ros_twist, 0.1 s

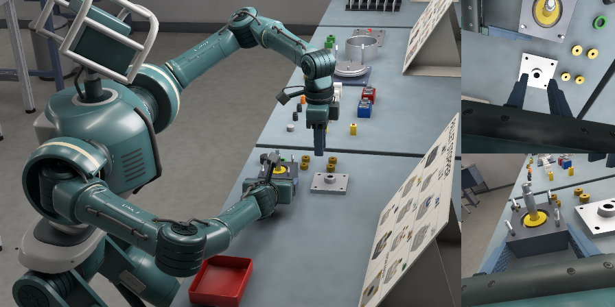R 398 143 26, -4 96 -29, 100 4 0, 84. L 498 187 106, 0 0 -100, -5 100 0, 32. Base. Camera 796 -1417 943, -27 84 -46, 96 27 -7

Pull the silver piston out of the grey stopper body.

right_twist: {linear: {x: 0.000, y: 0.000, z: 0.000}, angular: {x: 0.00, y: 0.00, z: 0.00}}
right_gripper: {position: 0.074}
left_twist: {linear: {x: -0.149, y: -0.022, z: 0.061}, angular: {x: 0.00, y: 0.00, z: 0.00}}
left_gripper: {position: 0.032}
cmd_vel: {linear: {x: 0.000, y: 0.000}, angular: {z: 0.00}}
